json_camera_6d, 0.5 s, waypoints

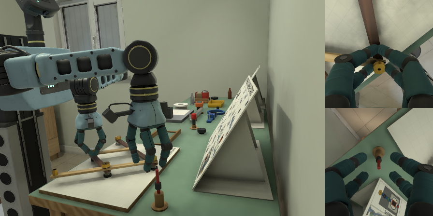R -30 114 517, 5 98 20, -53 -14 83, 35, tips 19 -26 131, 19 26 131, -19 26 131, -19 -27 131. L -234 142 781, 5 98 20, -93 12 -35, 0, tips 18 4 131, 19 -7 131, -19 -15 131, -19 17 131. Base. Camera 326, -5 -98 -20
{"right": {"position": [-0.030, 0.114, 0.517], "rotation": [-0.843, 0.148, -0.517, -0.535, -0.139, 0.833], "gripper": 0.035, "thumb": [0.019, -0.026, 0.131], "index": [0.019, 0.026, 0.131], "middle": [-0.019, 0.026, 0.131], "ring": [-0.019, -0.027, 0.131]}, "left": {"position": [-0.234, 0.142, 0.781], "rotation": [0.370, 0.169, -0.913, -0.927, 0.124, -0.353], "gripper": 0.000, "thumb": [0.018, 0.004, 0.131], "index": [0.019, -0.007, 0.131], "middle": [-0.019, -0.015, 0.131], "ring": [-0.019, 0.017, 0.131]}, "base": [0.000, 0.000, 0.000]}

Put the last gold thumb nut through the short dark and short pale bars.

{"right": {"position": [-0.030, 0.114, 0.517], "rotation": [-0.843, 0.147, -0.517, -0.535, -0.138, 0.834], "gripper": 0.035, "thumb": [0.019, -0.026, 0.131], "index": [0.019, 0.026, 0.131], "middle": [-0.019, 0.026, 0.131], "ring": [-0.019, -0.027, 0.131]}, "left": {"position": [-0.235, 0.143, 0.780], "rotation": [0.265, 0.181, -0.947, -0.963, 0.104, -0.249], "gripper": 0.000, "thumb": [0.018, -0.006, 0.126], "index": [0.019, 0.008, 0.123], "middle": [-0.019, 0.000, 0.124], "ring": [-0.019, 0.001, 0.124]}, "base": [0.000, 0.000, 0.000]}
